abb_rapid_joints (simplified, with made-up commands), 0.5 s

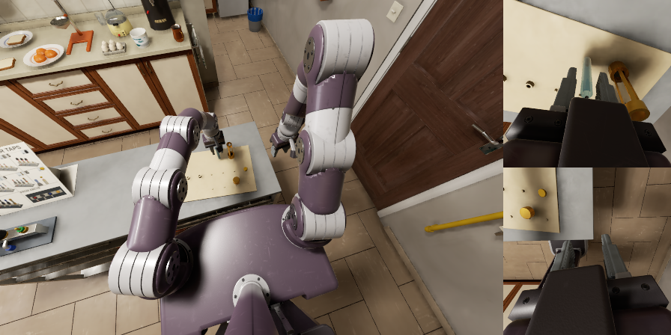R joints 12 39 -13 138 -163 -12 142, 380 -244 1052, 8 5 -100, 15 -99 -3, 43. L joints -20 76 5 57 0 42 19, 553 10 905, 0 0 -100, 0 -100 0, 32. Torso joints 856. Base. Camera 5 -19 1713, 45 -12 -89, -27 -96 0
T_ROB_R: MoveAbsJ [12.2,39.4,-12.6,138.1,-162.6,-11.7,142.2], v10, fine, tool0;
T_ROB_R: g_MoveTo 43.5;
T_ROB_L: MoveAbsJ [-19.8,75.9,5.1,57.3,0.3,41.5,19.5], v10, fine, tool0;
T_ROB_L: g_MoveTo 32.3;
Set_torso [856.4];
Set_base [0.0,0.0,0.0];

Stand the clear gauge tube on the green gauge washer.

T_ROB_L: MoveAbsJ [-19.9,75.4,5.5,57.9,0.1,40.7,19.6], v10, fine, tool0;
T_ROB_L: g_MoveTo 23.8;
Set_base [0.0,-0.1,0.0];
